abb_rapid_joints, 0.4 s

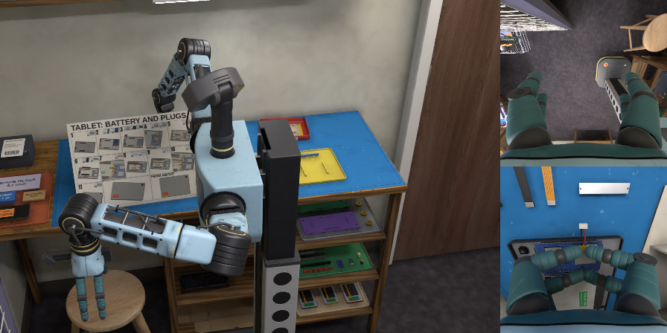R joints -1 129 -68 99 -22 39 32, 194 -603 871, 0 11 -99, -2 99 11, 2, tips 19 -9 110, 19 9 109, -19 6 107, -19 -6 108. L joints -1 120 20 96 123 -103 106, 388 409 1189, 0 0 -100, 0 -100 0, 112, tips 19 66 131, 19 -66 131, -19 -66 131, -19 66 131. Torso joints 690. Base. Camera 207 1409 2227, -13 -80 -59, -99 16 1
T_ROB_R: MoveAbsJ [-1.5,128.5,-68.2,99.4,-22.1,38.9,31.7], vmax, fine, tool0;
T_ROB_R: g_MoveTo 1.9;
T_ROB_R: Set_thumb [18.6,-8.9,109.7];
T_ROB_R: Set_index [18.6,9.2,109.2];
T_ROB_R: Set_middle [-18.6,5.8,107.1];
T_ROB_R: Set_ring [-18.6,-5.7,107.6];
T_ROB_L: MoveAbsJ [-0.9,120.5,20.4,96.1,123.4,-103.3,106.0], vmax, fine, tool0;
T_ROB_L: g_MoveTo 111.7;
T_ROB_L: Set_thumb [18.6,66.1,131.1];
T_ROB_L: Set_index [18.6,-66.1,131.0];
T_ROB_L: Set_middle [-18.6,-66.1,131.0];
T_ROB_L: Set_ring [-18.6,66.1,131.0];
Set_torso [689.7];
Set_base [0.0,0.0,0.0];

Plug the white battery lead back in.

T_ROB_R: MoveAbsJ [-6.0,124.7,-59.8,92.6,-22.9,44.3,35.6], vmax, fine, tool0;
T_ROB_R: g_MoveTo 0.0;
T_ROB_R: Set_thumb [18.6,-3.7,106.4];
T_ROB_R: Set_index [18.6,2.1,104.3];
T_ROB_R: Set_middle [-18.6,1.5,104.0];
T_ROB_R: Set_ring [-18.6,-0.7,104.4];
Set_base [0.1,-0.2,0.0];
